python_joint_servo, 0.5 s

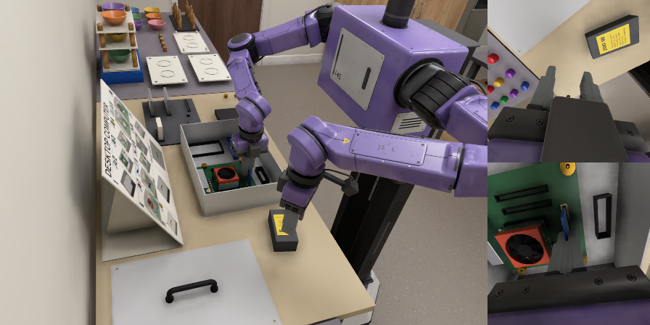R joints 65 24 92 106 -80 -107 25, 394 -11 56, -1 0 -100, -100 -1 1, 2. L joints 130 75 43 127 -59 -93 30, 400 300 171, 0 -1 -100, -71 -70 0, 40. Torso joints 787. Base. Camera 702 753 740, -28 -73 -62, -95 30 8
right.servo_j([1.141, 0.424, 1.600, 1.854, -1.389, -1.865, 0.439])
right.gripper.move(0.002)
left.servo_j([2.269, 1.317, 0.757, 2.212, -1.027, -1.631, 0.517])
left.gripper.move(0.040)
torso.move(0.787)
base.move(0.000, 0.000, 0.000)

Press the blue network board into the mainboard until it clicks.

right.servo_j([1.131, 0.426, 1.600, 1.849, -1.403, -1.858, 0.431])
right.gripper.move(0.000)
left.servo_j([2.270, 1.317, 0.758, 2.212, -1.025, -1.633, 0.517])
